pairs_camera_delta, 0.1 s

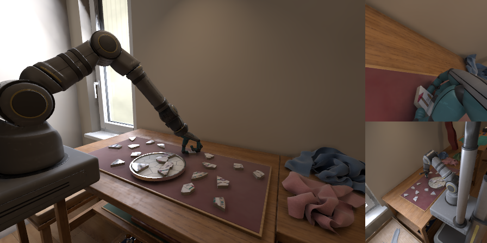R 41 145 760, -2 98 21, 97 -3 22, 18, tips 14 18 90, 14 60 91, 5 36 62. Base. Camera 1096, 1 -98 -22

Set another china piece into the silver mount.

position x=+0 y=-1 z=+0 grip=-16 thumb thumb_x=+0 thumb_y=+4 thumb_z=-1 index index_x=+0 index_y=-5 index_z=-1 middle middle_x=+0 middle_y=+0 middle_z=-3
